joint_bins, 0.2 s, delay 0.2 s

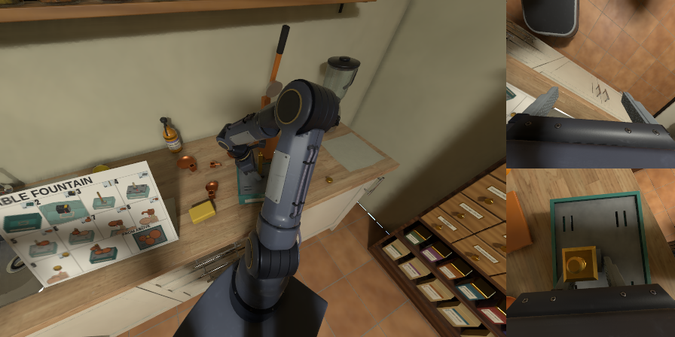R joints 46 13 22 111 -51 71 -40, 286 -466 74, -33 -30 -89, -68 74 0, 44. L joints 16 6 0 89 -20 80 -14, 392 398 213, 0 0 -100, 0 100 0, 110. Torso joints 536. Base. Head -54 48. Camera 18 -64 639, 39 -54 -74, -81 -59 0

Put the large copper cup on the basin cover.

122 128 132 121 134 139 130 101 128 128 128 128 128 128 128 255 128 128 128 128 128 128
